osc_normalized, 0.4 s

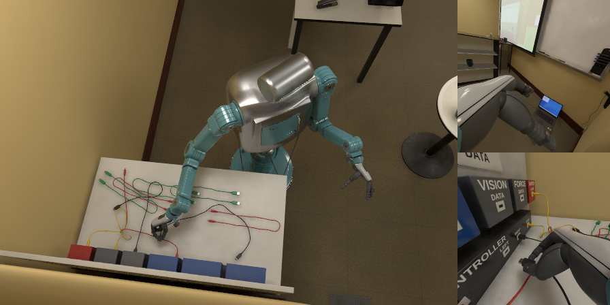R 332 -734 68, 58 -35 -73, -51 -86 0, 2, tips 17 34 124, 16 59 125, 7 45 63. L 529 197 192, 53 -62 -58, -76 -64 0, 96, tips 15 12 123, 21 -106 124, 4 -106 125. Base. Camera 735 -455 1781, -37 11 -92, 39 92 -4

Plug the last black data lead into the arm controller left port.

[0.158, -0.299, -0.141, 0.002, -0.004, 0.021, 1.00, 0.000, 0.010, -0.010, 0.000, -0.010, -0.009, 0.000, 0.000, 0.000, 0.000, 0.000, 0.000, 0.000, 0.000, 0.000, -1.00, 0.000, 0.000, 0.000, 0.000, 0.000, 0.000, 0.000, 0.000, 0.000, 0.000, 0.000, 0.000]
